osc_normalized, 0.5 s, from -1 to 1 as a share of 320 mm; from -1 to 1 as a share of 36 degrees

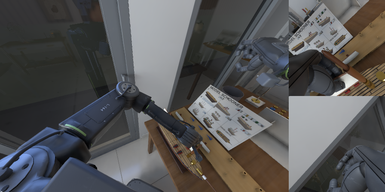R 523 -143 1381, 66 24 -71, 67 24 71, 11, tips 14 22 91, 15 56 91, 6 36 62, -8 33 56, -18 33 50. L 405 -144 961, -1 1 -100, -72 69 1, 1, tips 12 -31 105, 20 -44 106, 4 -45 105, -8 -36 47, -18 -35 42. Base. Camera 131 27 1514, 67 26 -69, 35 -94 0

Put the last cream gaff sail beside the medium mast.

[0.000, 0.000, 0.000, 0.000, 0.000, 0.000, 0.71, 0.000, 0.000, 0.000, 0.000, 0.000, 0.000, 0.000, 0.000, 0.000, 0.000, 0.000, 0.000, 0.000, 0.000, 0.000, -0.001, -0.001, -0.018, 0.000, 0.000, 0.000, 0.99, -0.007, 0.035, 0.013, 0.007, -0.021, 0.009, 0.000, -0.014, 0.007, 0.000, 0.000, 0.000, 0.000, 0.000, 0.000, 0.000, 0.000, 0.000]
